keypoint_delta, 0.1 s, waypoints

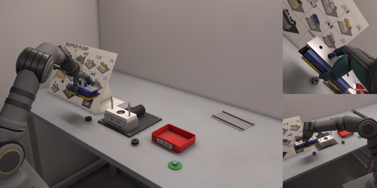R -259 482 1192, 0 100 -1, 67 1 74, 52, tips 12 7 104, 17 71 105, 3 72 105. Base. Camera 1459, 0 38 92, 100 0 0

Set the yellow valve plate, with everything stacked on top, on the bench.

R438566530509500513490499491t502532493i500478497m501488498 B500500500
